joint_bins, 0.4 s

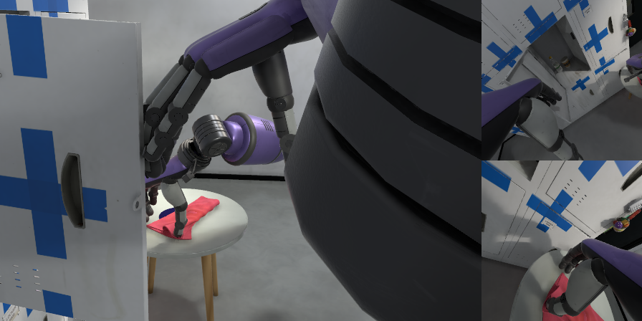R joints 47 43 -34 107 15 -87 56, 839 -489 430, -1 -10 -99, 92 -39 3, 98, tips 27 18 218, 37 142 219, 7 142 219, -22 143 213, -48 146 191. L joints 113 17 -74 121 -116 109 -85, 662 3 815, 0 0 -100, -100 0 0, 168, tips 26 18 216, 37 -182 218, 7 -183 219, -22 -184 213, -49 -181 180. Torso joints 130. Camera 681 562 1010, -6 -94 -33, -100 5 6

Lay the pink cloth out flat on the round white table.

128 128 128 129 128 127 128 146 128 129 128 128 128 128 128 128 128 128 128 128 128 128 128 128 128 128 128 128 128 128 255 128 128 128 128 128 128 128 128 128 128 128 128 128 128 128 128
